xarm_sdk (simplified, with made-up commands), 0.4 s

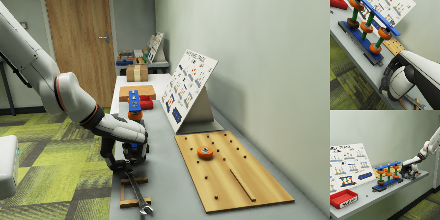R 488 -213 799, 4 1 -100, 100 0 4, 0, tips 25 50 154, 26 80 157, 9 63 92, -14 60 81, -31 59 74. Base. Camera 313 -785 1192, 43 83 -35, 88 -47 -2
arm.set_servo_cartesian([487.7, -213.5, 798.6, 177.6, -0.4, 90.2])
arm.set_gripper_position(3)
arm.move_thumb(25.0, 49.9, 153.9)
arm.move_index(25.8, 79.9, 156.7)
arm.move_middle(9.4, 63.4, 91.8)
arm.move_ring(-14.2, 60.4, 81.3)
arm.move_little(-30.8, 58.6, 73.7)
base.move(0.0, 0.0, 0.0)

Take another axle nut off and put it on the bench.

arm.set_servo_cartesian([489.0, -213.1, 799.2, 177.4, -0.4, 90.2])
arm.set_gripper_position(4)
arm.move_thumb(25.4, 52.8, 153.0)
arm.move_index(26.3, 76.7, 154.7)
arm.move_middle(9.4, 63.5, 91.9)
arm.move_ring(-14.7, 59.9, 81.7)
arm.move_little(-30.3, 58.6, 73.7)
base.move(0.0, -0.1, 0.0)
